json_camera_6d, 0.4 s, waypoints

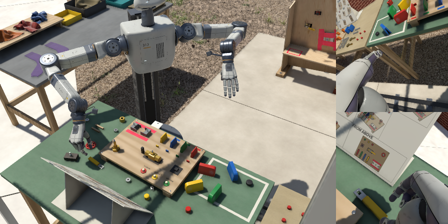R -393 185 1493, 31 78 54, -32 62 -71, 18, tips 15 23 125, 15 70 126, 6 44 74, -10 40 66, -21 39 60. L 313 -134 1685, 3 76 65, -1 -65 76, 96, tips 17 30 115, 27 -143 97, 4 -154 102, -18 -145 97, -38 -123 85. Base. Camera 2013, -3 -76 -65
{"right": {"position": [-0.393, 0.185, 1.493], "rotation": [0.896, -0.052, -0.442, -0.316, 0.625, -0.714], "gripper": 0.018, "thumb": [0.015, 0.023, 0.125], "index": [0.015, 0.070, 0.126], "middle": [0.006, 0.044, 0.074], "ring": [-0.010, 0.040, 0.066], "little": [-0.021, 0.039, 0.060]}, "left": {"position": [0.313, -0.134, 1.685], "rotation": [-1.000, 0.029, 0.012, -0.009, -0.650, 0.760], "gripper": 0.096, "thumb": [0.017, 0.030, 0.115], "index": [0.027, -0.143, 0.097], "middle": [0.004, -0.154, 0.102], "ring": [-0.018, -0.145, 0.097], "little": [-0.038, -0.123, 0.085]}, "base": [0.000, 0.000, 0.000]}

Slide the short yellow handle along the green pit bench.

{"right": {"position": [-0.395, 0.204, 1.511], "rotation": [0.704, 0.056, -0.708, -0.624, 0.525, -0.579], "gripper": 0.018, "thumb": [0.015, 0.023, 0.125], "index": [0.015, 0.070, 0.126], "middle": [0.006, 0.043, 0.074], "ring": [-0.010, 0.040, 0.066], "little": [-0.021, 0.039, 0.059]}, "left": {"position": [0.313, -0.134, 1.685], "rotation": [-1.000, 0.029, 0.012, -0.009, -0.650, 0.760], "gripper": 0.096, "thumb": [0.018, 0.032, 0.114], "index": [0.027, -0.143, 0.097], "middle": [0.004, -0.154, 0.102], "ring": [-0.018, -0.145, 0.097], "little": [-0.038, -0.124, 0.084]}, "base": [0.000, 0.000, 0.000]}
